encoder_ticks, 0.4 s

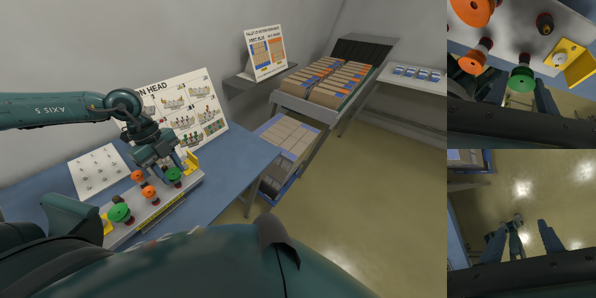R joints 127 73 -100 100 -74 112 47, 389 -401 1161, 1 0 -100, -30 -95 0, 54. L joints 114 75 -118 131 -70 71 120, 305 221 985, -12 -35 -93, 94 -34 0, 43. Torso joints 410. Base. Head 15 46. Camera 107 21 1339, 67 18 -72, 26 -97 0
3495,2878,906,3189,1203,3327,2580,54,3350,2904,704,3542,1254,2854,3418,43,410,0,0,2048,2219,2572

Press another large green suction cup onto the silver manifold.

3494,2874,905,3186,1203,3326,2581,54,3327,2899,693,3537,1233,2835,3412,33,410,0,0,2048,2219,2572
